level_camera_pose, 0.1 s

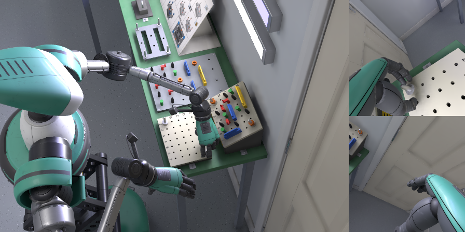R -70 1312 603, 0 100 0, 99 0 14, 96, tips 15 -12 123, 21 106 124, 4 106 125, -13 107 122, -28 104 102. L 36 1624 908, 0 100 0, -26 0 97, 34, tips 15 -23 124, 24 -71 125, 6 -72 125, -10 -41 66, -21 -39 60. Base. Camera 1652, -4 84 55, 100 4 0
R483828401500600500599500514096t500500500i500500500m500500500r500500500l500500500 L509906477500600500474500597034t500500500i500500500m500500500r500500500l500500500 B500500500

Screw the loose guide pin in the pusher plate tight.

L509906477500600499431501572034i500501500m500499500r500500499
